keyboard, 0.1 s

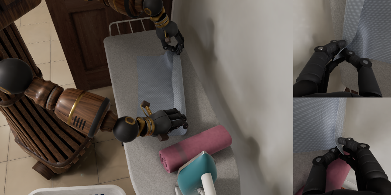R 123 764 450, 77 49 40, 44 -87 21, 0, tips 0 -8 146, 23 -1 145, 0 9 148, -23 -2 144. L 138 769 823, 48 87 -9, -88 48 -2, 0, tips 0 7 145, 23 0 145, 0 -10 148, -23 2 145. Camera 1719, 0 81 59, 100 0 0

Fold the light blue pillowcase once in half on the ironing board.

L> d4 s1 k2 e1 l3
